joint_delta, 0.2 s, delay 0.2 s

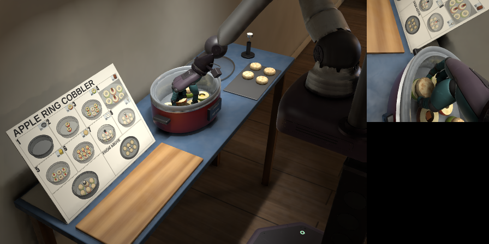R joints 42 63 44 109 -52 4 -20, 519 53 82, 0 0 -100, 66 75 0, 30, tips 15 15 124, 15 75 125, 6 45 63, -10 42 56, -22 41 51. Torso joints 780. Base. Camera -172 1027 890, 47 -66 -59, -82 -57 -2

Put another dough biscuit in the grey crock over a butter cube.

R491505488498499488500485t501509499i501492498m500500500r500500500l501499500
